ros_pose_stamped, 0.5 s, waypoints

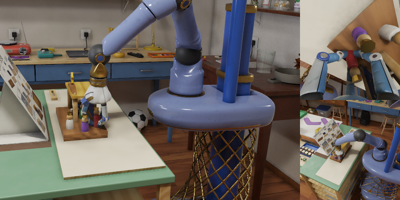R 463 151 45, 1 -11 -99, 35 -93 10, 15, tips 0 -14 142, 13 10 144, -13 9 144. Base. Camera 697 1396 521, -31 -90 -29, -95 31 4
pose: {position: {x: 0.4632, y: 0.1507, z: 0.0446}, orientation: {x: 0.983, y: 0.176, z: -0.006, w: 0.054}}
gripper: {position: 0.0146}
thumb: {thumb_x: 0.0000, thumb_y: -0.0136, thumb_z: 0.1421}
index: {index_x: 0.0126, index_y: 0.0097, index_z: 0.1436}
middle: {middle_x: -0.0135, middle_y: 0.0093, middle_z: 0.1441}
base: {forward: 0.0000, left: 0.0000, turn_left: 0.000}

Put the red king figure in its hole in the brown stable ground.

pose: {position: {x: 0.4645, y: 0.1496, z: 0.0280}, orientation: {x: 0.977, y: 0.175, z: -0.015, w: 0.124}}
gripper: {position: 0.0000}
thumb: {thumb_x: 0.0000, thumb_y: -0.0070, thumb_z: 0.1406}
index: {index_x: 0.0008, index_y: 0.0002, index_z: 0.1365}
middle: {middle_x: -0.0001, middle_y: -0.0005, middle_z: 0.1364}
base: {forward: 0.0000, left: 0.0001, turn_left: 0.000}
